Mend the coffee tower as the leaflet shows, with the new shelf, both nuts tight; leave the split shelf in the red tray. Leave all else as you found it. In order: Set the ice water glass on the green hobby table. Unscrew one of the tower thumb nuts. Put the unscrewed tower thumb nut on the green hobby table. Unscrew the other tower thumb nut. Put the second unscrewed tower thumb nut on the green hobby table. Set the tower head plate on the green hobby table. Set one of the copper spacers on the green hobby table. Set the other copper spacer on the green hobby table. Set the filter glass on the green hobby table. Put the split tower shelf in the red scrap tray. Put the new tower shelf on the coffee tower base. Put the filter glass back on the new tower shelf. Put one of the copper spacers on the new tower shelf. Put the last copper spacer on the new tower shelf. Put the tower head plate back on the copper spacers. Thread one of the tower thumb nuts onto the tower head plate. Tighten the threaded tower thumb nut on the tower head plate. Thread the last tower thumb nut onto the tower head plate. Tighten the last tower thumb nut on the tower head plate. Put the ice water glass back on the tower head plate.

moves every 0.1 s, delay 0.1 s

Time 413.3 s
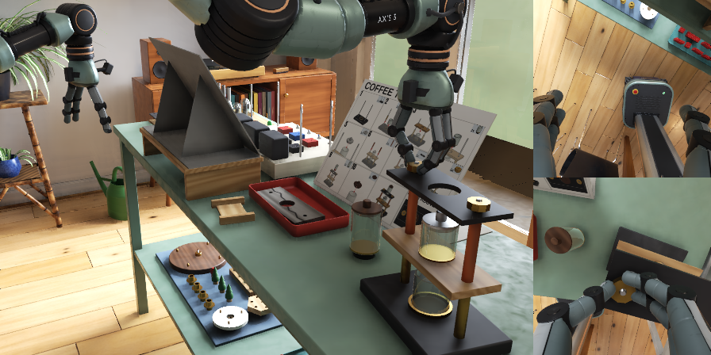C521 R560570452499600501562501422011t500484643i512508644m488516647e494511408 L395584561498600500577502437126t500575645i512426647m488426647e344539502

R496498498500515500500
R496498498500527501500
R496498498500521501500t500516494i500494498m500478491
Rt500516493i500491496m500481493
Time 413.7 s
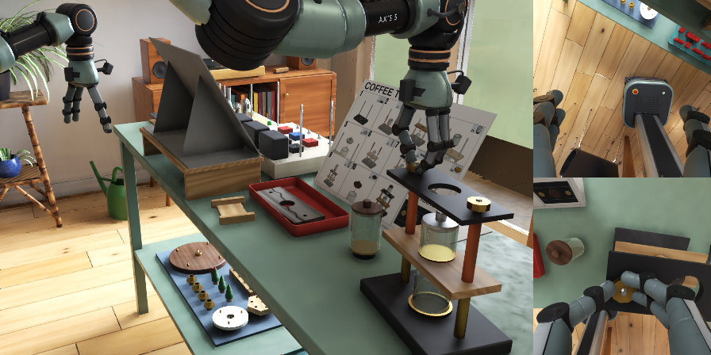C521 R560570452498600501543502410011t500484643i512507644m488517647e494511408 L395584561498600500577502437126t500575645i512426647m488426647e344539502

hold
hold
hold
R495499497t500516493i500498499m500479491
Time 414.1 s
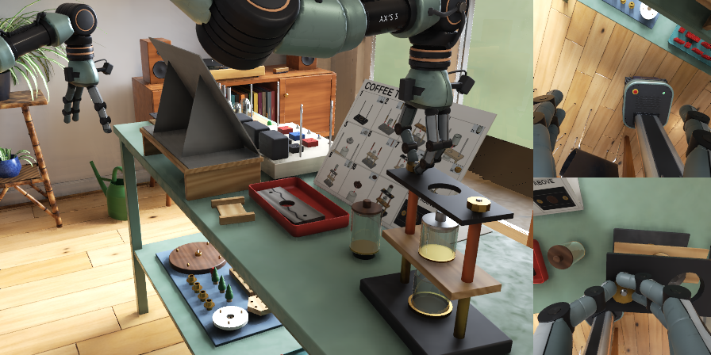C521 R560570452499600502540502408007t500485643i512501641m488517647e494511408 L395584561498600500577502437126t500575645i512426647m488426647e344539502

Rt500512496i500499500m500485495
Rt500503499i500499500m500496499
Rt500499500i500501500m500501500
Rt500498500i500503500m500502500
Rt500497499i500504500m500503499
Rt500495500i500510502m500505500
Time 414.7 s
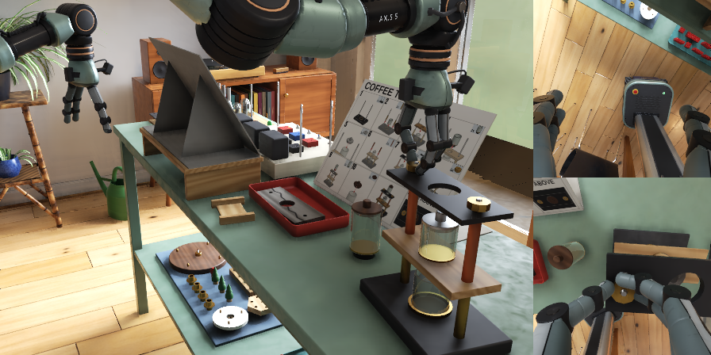C521 R560570452499600502540502408013t500481644i512501641m488521648e494511408 L395584561498600500577502437126t500575645i512426647m488426647e344539502

Rt500487501i500527505m500510499
Ri500534506m500509500
Rt500493501i500538506m500505499
Ri500537505
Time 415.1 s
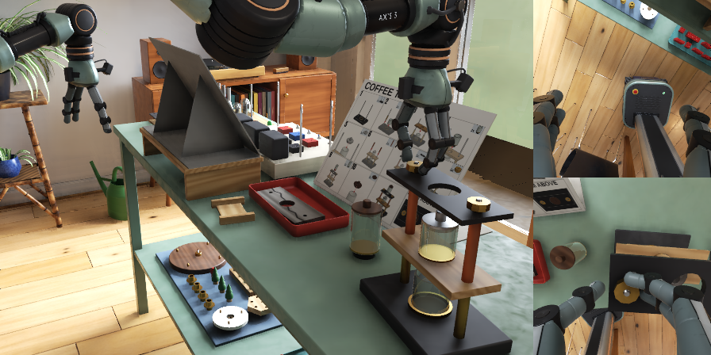C521 R560569452499600501540502408037t500470645i512520644m488528647e494511408 L395585561498600500577501437126t500575645i512426647m488426647e344539502

R498499499500496500500i500511501
R499499501500477500500i500494500
R500500502500458500500i500488500
R499499501500449499500i500490500
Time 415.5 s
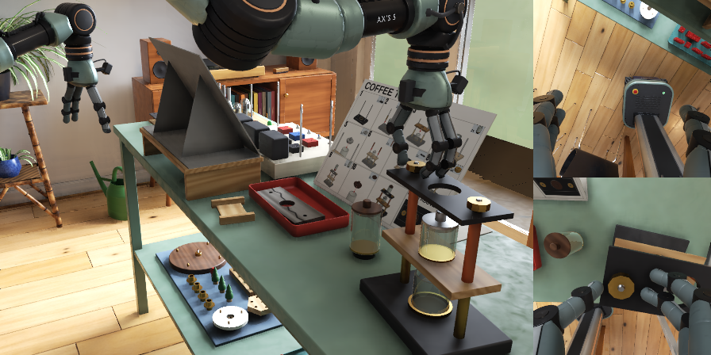C521 R560570451498600501559502419046t500470645i512537647m488529646e494511408 L395584560498600500577502436126t500575645i512426647m488426647e344539502

R498499500500452499500
R498499499500471500500
R498499499500489500500
hold
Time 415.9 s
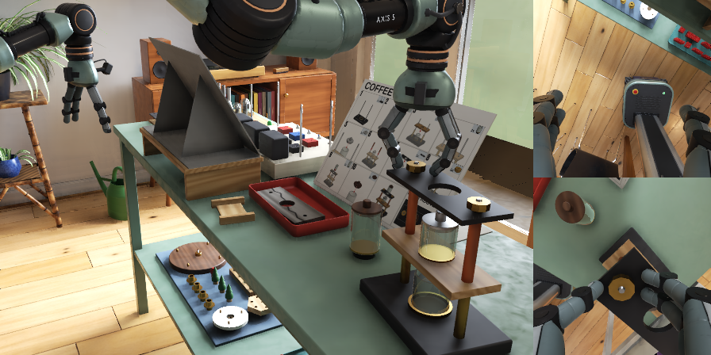C521 R560570451498600500592501461042t500470645i512530647m488529646e494511408 L395584561498600500577501437126t500575645i512426647m488426647e344539502

R499499500500500500500
hold
hold
R498499500500481500500
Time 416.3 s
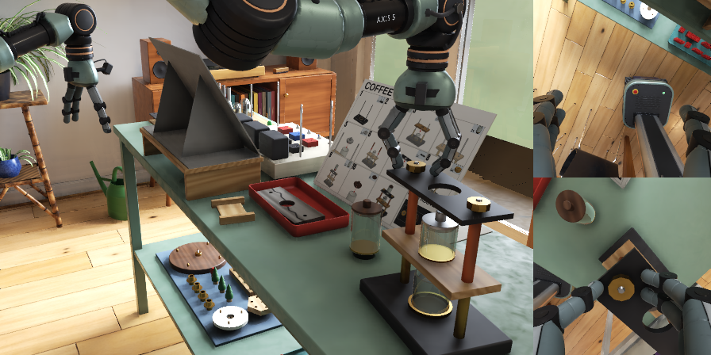C521 R560570451498600500592501462042t500470645i512529646m488529646e494511408 L395584561498600500577501437126t500575645i512426647m488426647e344539502

R498499500500463500500
R498499500500455500500
R499499500500454500500
R499498500500454500500
